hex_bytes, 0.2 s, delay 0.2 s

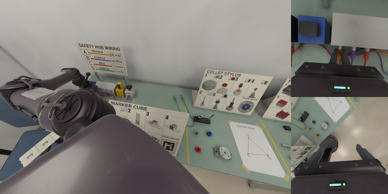R 527 227 -63, 0 100 0, 66 0 -75, 110. L -437 640 566, 7 94 33, 98 0 -21, 13. Base. Head 49 52. Camera 684, 0 79 62, 100 0 0

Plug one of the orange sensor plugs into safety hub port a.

7FB8027FE8008008000007FD7FD7FF800800800B957FF800803800800
